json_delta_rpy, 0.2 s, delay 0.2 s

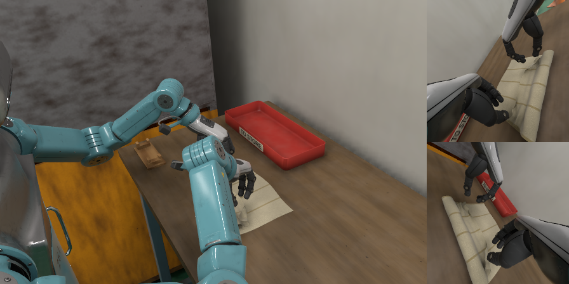R 549 34 942, 5 1 -100, 90 44 5, 20, tips 15 30 124, 21 65 125, 4 64 125. L 566 189 950, 0 0 -100, -85 53 0, 20, tips 15 -29 125, 21 -64 125, 4 -64 125. Base. Camera 224 -611 1547, 33 78 -52, 89 -44 -9

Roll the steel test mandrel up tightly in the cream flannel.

{"right": {"position": {"x": -19.8, "y": 8.8, "z": 0.1}, "rotation": {"roll": 1.2, "pitch": -4.7, "yaw": -5.5}}, "left": {"position": {"x": 9.3, "y": 21.3, "z": 8.5}, "rotation": {"roll": -0.1, "pitch": 0.1, "yaw": 7.4}}}
